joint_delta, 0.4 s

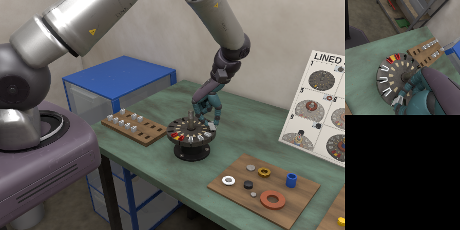R joints 27 58 22 82 0 56 -127, 538 -67 113, 10 -22 -97, -39 89 -24, 4, tips 15 33 124, 15 61 125, 6 45 63, -10 42 56, -22 42 51. Torso joints 826. Base. Camera -128 -538 592, 64 60 -48, 66 -75 -6

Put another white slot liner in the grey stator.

R505510508496505509492496t501513496i502487496m500500500r500500500l501499500
